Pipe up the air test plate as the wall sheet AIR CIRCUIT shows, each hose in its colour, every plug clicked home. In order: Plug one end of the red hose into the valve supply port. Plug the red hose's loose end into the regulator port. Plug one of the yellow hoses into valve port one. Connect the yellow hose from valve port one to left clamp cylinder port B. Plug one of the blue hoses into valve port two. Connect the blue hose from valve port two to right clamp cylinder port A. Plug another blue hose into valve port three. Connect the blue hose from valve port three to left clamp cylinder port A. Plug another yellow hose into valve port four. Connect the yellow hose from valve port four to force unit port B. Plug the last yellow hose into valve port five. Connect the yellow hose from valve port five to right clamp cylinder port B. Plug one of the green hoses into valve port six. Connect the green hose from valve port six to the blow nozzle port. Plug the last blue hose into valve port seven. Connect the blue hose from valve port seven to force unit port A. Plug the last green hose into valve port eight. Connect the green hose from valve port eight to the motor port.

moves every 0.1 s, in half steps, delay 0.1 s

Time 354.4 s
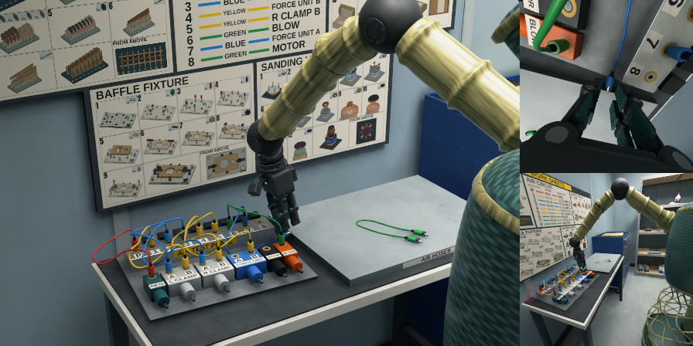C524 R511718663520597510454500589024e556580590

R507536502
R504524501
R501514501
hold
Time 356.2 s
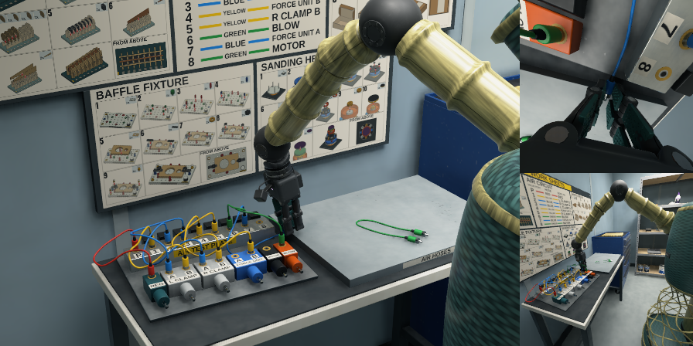C524 R516720664517598509456500590013e560578593

R552500505494512511500e557474536
R552502505496512513500
R549504505496510513500
R540506504496508510500
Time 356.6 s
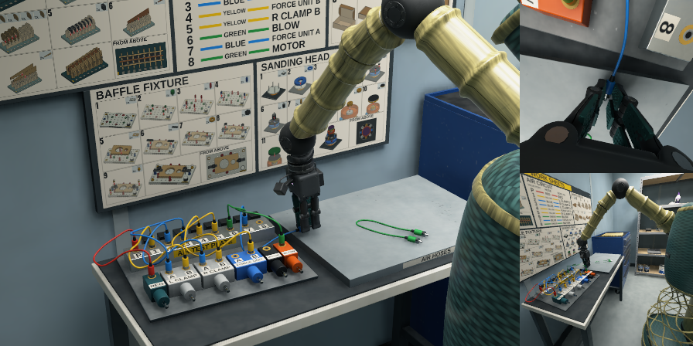C524 R527720666509599504464499593013e572573600

R531508503496506507500
R517510503497504503500
R506508500
hold
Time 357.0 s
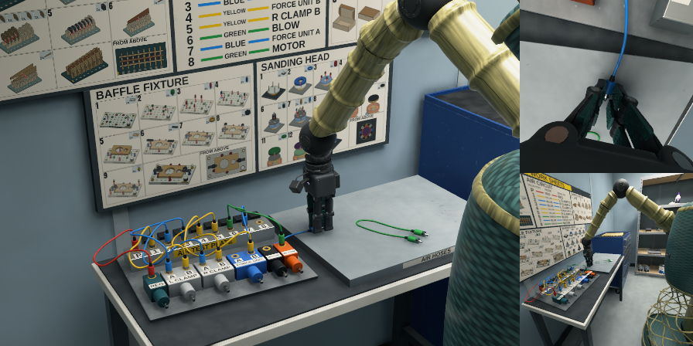C524 R533722666505600501468500595013e576573604

hold
R501500499
R500500500500500500511
R500500500
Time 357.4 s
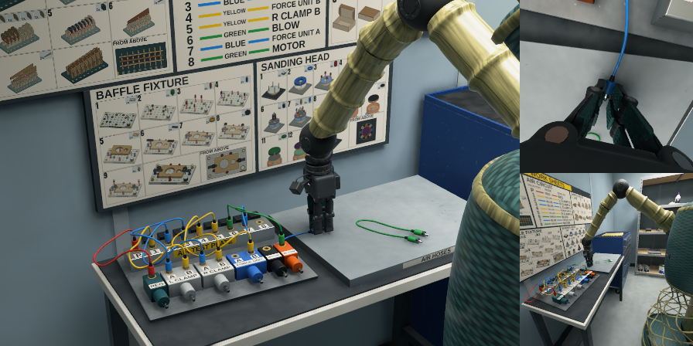C524 R533722666505600501468500595013e576573604

hold
hold
hold
R500494500
